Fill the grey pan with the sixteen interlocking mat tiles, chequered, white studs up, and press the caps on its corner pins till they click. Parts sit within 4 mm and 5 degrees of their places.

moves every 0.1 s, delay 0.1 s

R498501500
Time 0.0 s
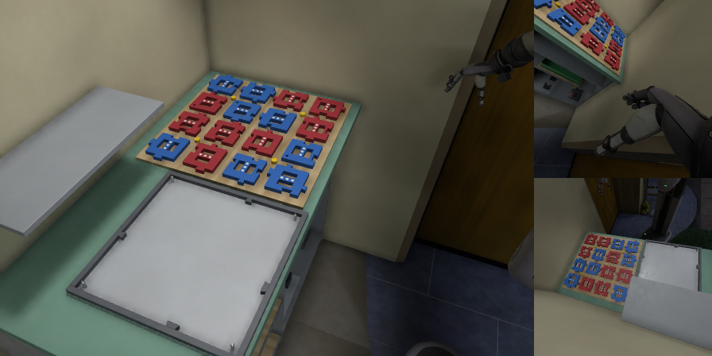C544 R638655496500600500432500573081t513490603i518589604m503590605r489590602e647576415

R498501500 B504501504
B513501514
B525501529
B537502545
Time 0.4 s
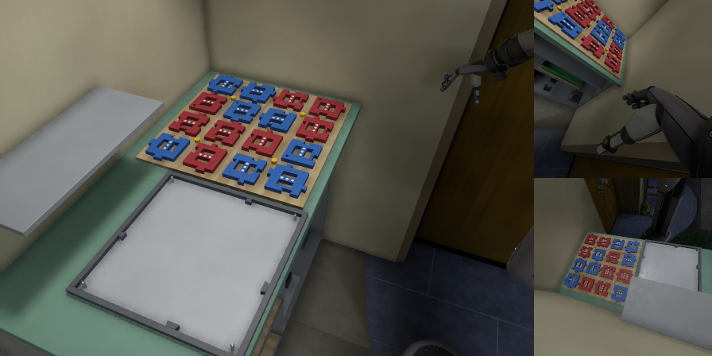C544 R630655499499600500429499570081t513490603i518589604m503590605r489590602e641576419

B548503558
B556504567
B560504573
B561505576
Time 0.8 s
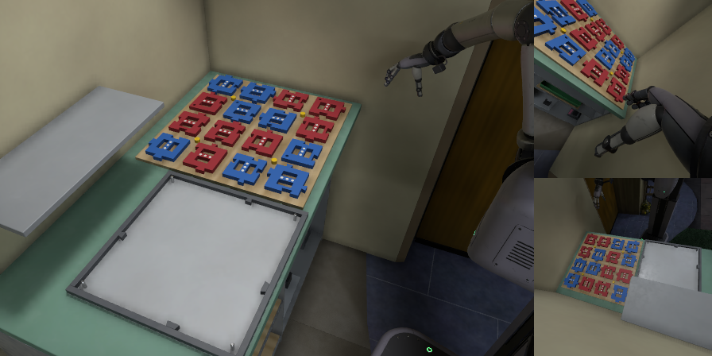C544 R591656508500600500418500558081t513490603i518589604m503590605r489590602e621576429

B560505575
B558506572
B552504561
R496504503 B541502550
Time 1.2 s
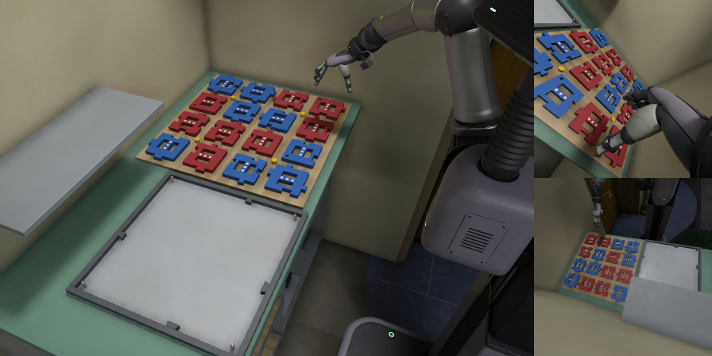C544 R536655508500600500407500538081t513490603i518589604m503590605r489590602e578576440

B528502538
B515501522
hold
hold
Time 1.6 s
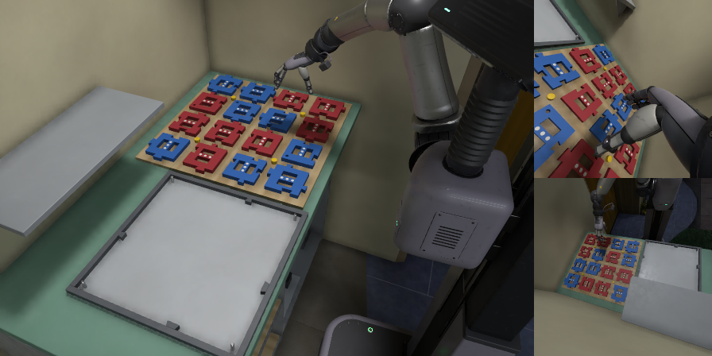C544 R518655505500600500405500531081t513490603i518589604m503590605r489590602e565577442

B500499501
B502499503
B504499504
B505499505
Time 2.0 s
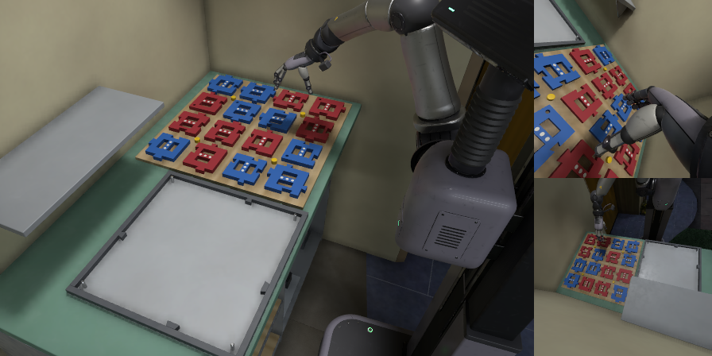C544 R517655505500600500405500530081t513490603i518589604m503590605r489590602e564577442

B506499507
B506500508
B507500509
B508500510
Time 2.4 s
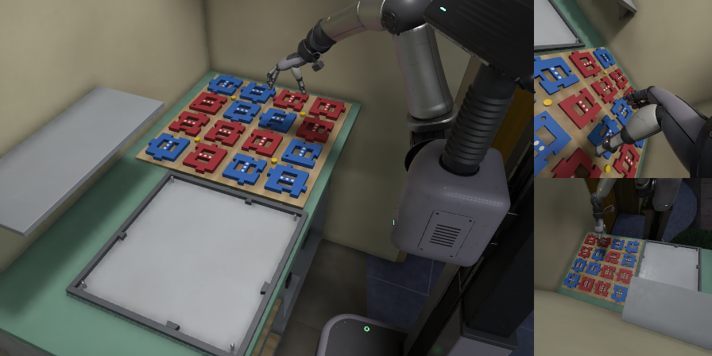C544 R512655504500600500404500528081t513490603i518589604m503590605r489590602e560577442

B509500510
B509500511
B510500512
B510500512
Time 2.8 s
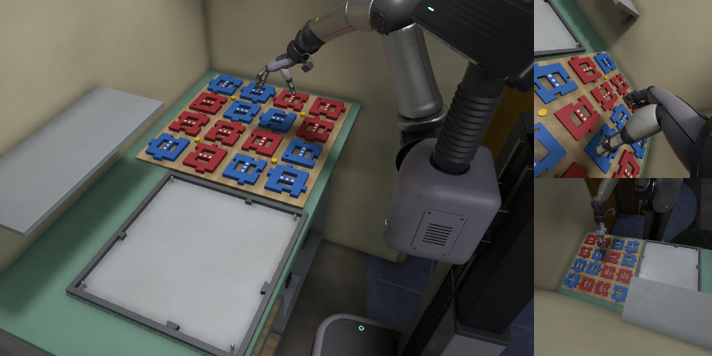C544 R504655503500600500403500525081t513490603i518589604m503590605r489590602e554577442

B511500513
B511500513
B511500514
B511500514
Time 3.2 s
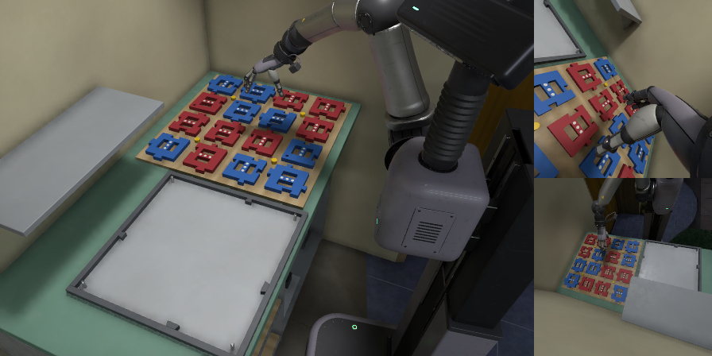C544 R496656501500600500402500521081t513490603i518589604m503590605r489590602e548576441

B511501514
B511501514
B511501514
B511500514
